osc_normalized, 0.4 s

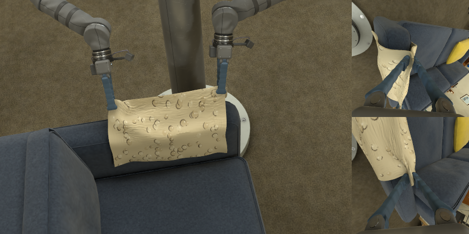R 416 -134 696, 56 25 -79, 73 30 62, 7. L 273 212 694, 55 5 -84, 78 34 53, 4. Camera 1407 499 2091, -56 -23 -79, -27 96 -9

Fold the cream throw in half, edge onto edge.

[0.246, 0.133, 0.470, -0.068, 0.223, -0.033, 0.89, 0.297, 0.167, 0.469, -0.097, 0.359, -0.027, 1.00]
